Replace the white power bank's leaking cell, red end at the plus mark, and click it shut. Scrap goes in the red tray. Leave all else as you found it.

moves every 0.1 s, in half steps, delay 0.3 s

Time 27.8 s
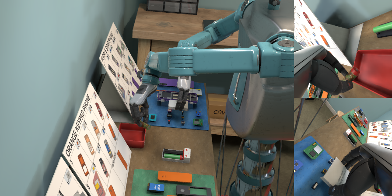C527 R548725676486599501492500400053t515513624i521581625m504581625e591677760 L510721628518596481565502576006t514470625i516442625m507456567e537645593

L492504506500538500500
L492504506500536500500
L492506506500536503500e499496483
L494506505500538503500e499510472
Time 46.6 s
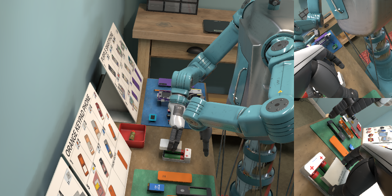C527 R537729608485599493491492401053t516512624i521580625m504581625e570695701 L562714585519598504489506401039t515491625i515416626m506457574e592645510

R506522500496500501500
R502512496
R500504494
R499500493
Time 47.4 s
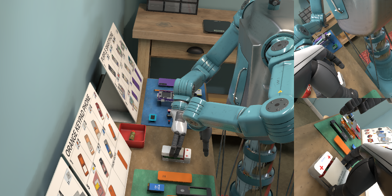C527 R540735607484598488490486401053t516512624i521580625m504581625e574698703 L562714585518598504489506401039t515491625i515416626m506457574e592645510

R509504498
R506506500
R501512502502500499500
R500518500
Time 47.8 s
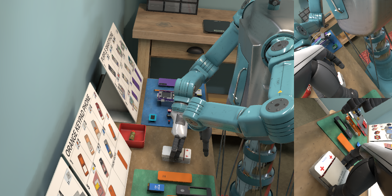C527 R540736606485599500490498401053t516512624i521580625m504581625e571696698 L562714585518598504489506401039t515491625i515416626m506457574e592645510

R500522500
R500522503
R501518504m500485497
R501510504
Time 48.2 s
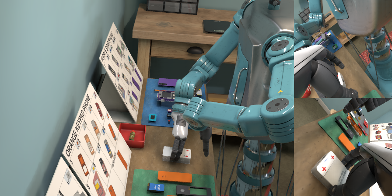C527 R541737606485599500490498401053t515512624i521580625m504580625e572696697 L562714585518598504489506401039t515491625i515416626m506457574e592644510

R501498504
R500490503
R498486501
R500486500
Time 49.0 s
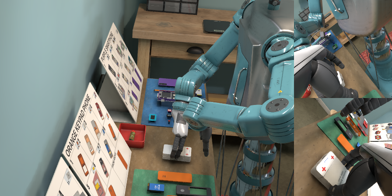C527 R541734607486599501490499401053t516512624i521580625m504581625e571696697 L562714585518598504489506401039t515491625i515416626m506457574e592645510

R500514500t502534492i500478496m500488497
R500510500t500512499i500492499m500496499
Rt500499500i500501500m500501500
R500500500t500499500
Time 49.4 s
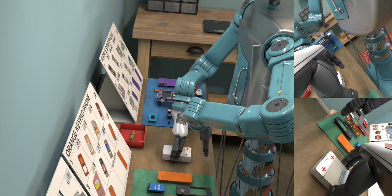C527 R541736607486599501490499401053t516512624i521580625m504581625e571696698 L562714585518598504489506401039t515491625i515416626m506457574e592645510

Rt500499500i500502500m500502500
Rt500499500i500502500m500502500
Rt500495499i500505500m500506500
Rt500490499i500510500m500510500
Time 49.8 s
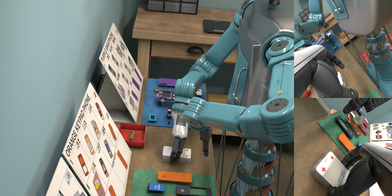C527 R541736607486599501490499401059t515509624i521583625m504583625e571696698 L562714585518598504489506401039t515491625i515416626m506457574e592645510

Rt500493500i500508500m500508500
Rt500498500i500503500m500503500
Ri500499500m500499500
Rt500502500
hold
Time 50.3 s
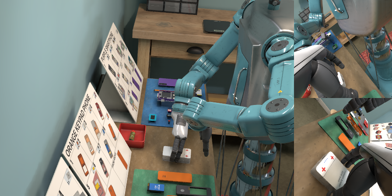C527 R541736607486599501490499401076t515501624i521592625m504592625e571696698 L562714585518598504489506401039t515491625i515416626m506457574e592645510

hold
R500496500
R500488500
R500480500
R500472500
R500462500t500498500i500502500m500502500
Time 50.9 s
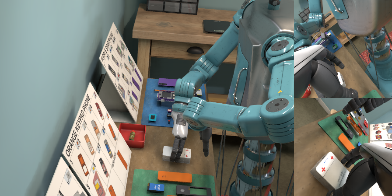C527 R541735607486599501490499401073t515503624i521591625m504591625e571696698 L562714585518598504489506401039t515491625i515416626m506457574e592645510

R500452500t500493500i500507500m500507500
R500444500t500488500i500511500m500513500
R502442499t500487499i500510500m500513500
R500446500i500508499
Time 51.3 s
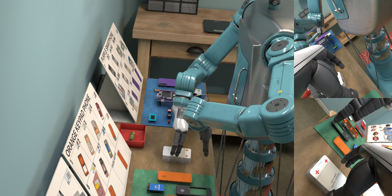C527 R541727607485599500490499401078t515501624i521593625m504593625e569694697 L562714585518598504489506401039t515491625i515416626m506457574e592645510

R500460500
R500472500
R500484500
hold
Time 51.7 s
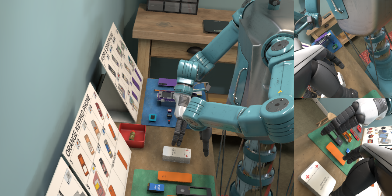C527 R541717607485599500490499401096t515488623i521605624m504605625e566692696 L562714585518598504489506401039t515491625i515416626m506457574e592645510

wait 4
R500502497
hold
hold
hold
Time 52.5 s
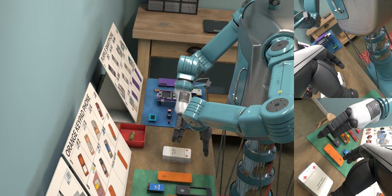C527 R541714607486599501490499401096t515488623i521605624m504606625e565691695 L562714585518598504489506401039t515491625i515416626m506457574e592645510

hold
hold
hold
hold
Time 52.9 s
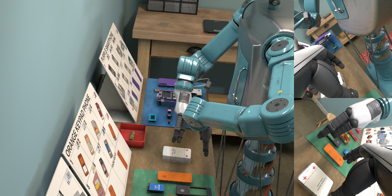C527 R541714606486599501490499401096t515488623i521605624m504606625e565691695 L562714585518598504489506401039t515491625i515416626m506457574e592645510

hold
hold
hold
hold
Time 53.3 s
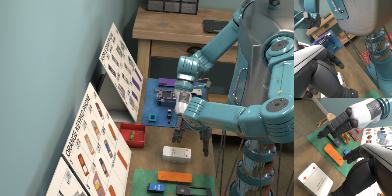C527 R541714606486599501490499401096t515488623i521605624m504606625e565691695 L562714585518598504489506401039t515491625i515416626m506457574e592645510

done
